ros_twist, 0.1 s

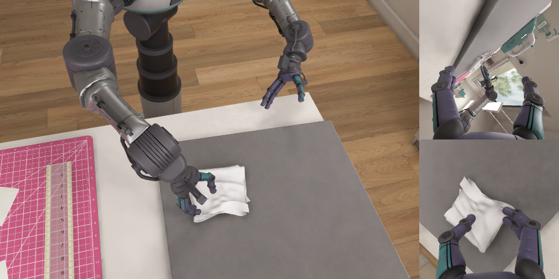R 440 -427 911, 40 20 -90, -22 -93 -30, 35, tips 0 -24 96, 8 23 97, -8 23 97. L 466 -133 921, 23 -93 -29, 74 -3 67, 83, tips 0 50 95, 8 -49 96, -8 -49 96. Camera 583 -679 1510, -28 51 -82, 85 52 3

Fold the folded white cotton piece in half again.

right_twist: {linear: {x: 0.001, y: 0.042, z: 0.051}, angular: {x: -0.13, y: 0.02, z: 0.26}}
right_gripper: {position: 0.035}
right_thumb: {thumb_x: 0.000, thumb_y: 0.000, thumb_z: 0.000}
right_index: {index_x: 0.000, index_y: 0.000, index_z: 0.000}
right_middle: {middle_x: 0.000, middle_y: 0.000, middle_z: 0.000}
left_twist: {linear: {x: 0.000, y: 0.000, z: 0.000}, angular: {x: 0.00, y: 0.00, z: 0.00}}
left_gripper: {position: 0.083}
left_thumb: {thumb_x: 0.000, thumb_y: 0.000, thumb_z: 0.000}
left_index: {index_x: 0.000, index_y: 0.000, index_z: 0.000}
left_middle: {middle_x: 0.000, middle_y: 0.000, middle_z: 0.000}
